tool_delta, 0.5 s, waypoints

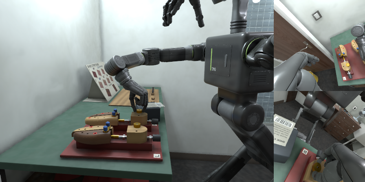R 10 258 777, 0 100 1, 99 0 -16, 12, tips 15 29 125, 15 67 126, 7 44 74, -10 41 66, -21 39 59. L 142 -84 574, 0 100 0, 97 0 26, 96, tips 15 12 123, 21 -106 124, 4 -106 125, -13 -107 122, -28 -104 102. Base. Camera 361, 0 22 98, 100 0 0

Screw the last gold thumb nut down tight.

R500500501500500605488t502517494i502482494m500500496r500500497l500500497 L500500500 B500500500
